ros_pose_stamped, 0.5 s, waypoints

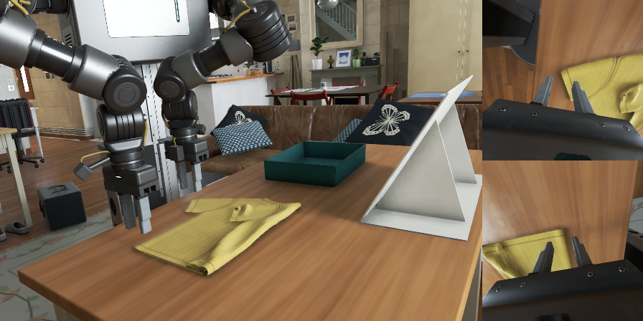R 366 -183 49, 0 0 -100, -95 -31 0, 36. L 216 15 48, 0 0 -100, 95 32 0, 38. Base. Camera 1066 -393 338, -80 54 -24, 57 81 -8
right_pose: {position: {x: 0.3659, y: -0.1826, z: 0.0491}, orientation: {x: -0.811, y: 0.585, z: -0.001, w: 0.001}}
right_gripper: {position: 0.0365}
left_pose: {position: {x: 0.2157, y: 0.0148, z: 0.0476}, orientation: {x: -0.585, y: -0.811, z: -0.001, w: 0.002}}
left_gripper: {position: 0.0380}
base: {forward: 0.0000, left: 0.0000, turn_left: 0.000}

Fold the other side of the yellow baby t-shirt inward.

right_pose: {position: {x: 0.3638, y: -0.1835, z: 0.0143}, orientation: {x: -0.811, y: 0.585, z: -0.001, w: 0.001}}
left_pose: {position: {x: 0.2121, y: 0.0171, z: 0.0157}, orientation: {x: -0.585, y: -0.811, z: 0.000, w: 0.002}}
base: {forward: -0.0001, left: 0.0002, turn_left: 0.000}
